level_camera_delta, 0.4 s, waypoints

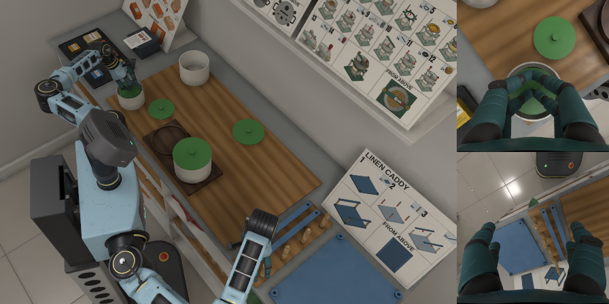R 125 1217 446, 0 100 0, -25 0 97, 112, tips 19 -66 131, 19 66 131, -19 66 131, -19 -66 131. L -362 1383 1258, 41 91 2, 6 0 -100, 0, tips 19 4 130, 19 -6 130, -19 -8 131, -19 8 131. Base. Camera 1492, 3 83 55, 100 -4 0

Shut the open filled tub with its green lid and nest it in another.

R500500500r500500500 L500504500500500500500t500477485i500536471m500538471r500463471 B500500500
